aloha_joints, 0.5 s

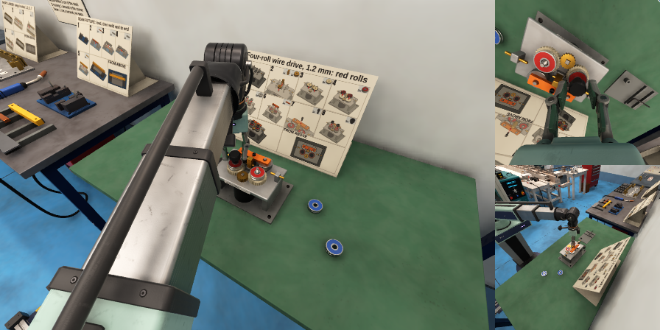R joints -22 98 115 115 0 -98 168, 685 255 145, 0 0 -100, -56 83 0, 38. Torso joints 650. Base. Camera 343 -3 546, 58 37 -72, 52 -85 -2
[-0.381, 1.705, 0.115, 0.115, 0.001, -1.707, 2.933, 0.39, 0.650, 0.000, 0.000, 0.000]

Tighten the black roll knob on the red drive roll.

[-0.381, 1.707, 0.116, 0.116, 0.001, -1.708, 2.523, 0.39, 0.650, 0.000, 0.000, 0.000]
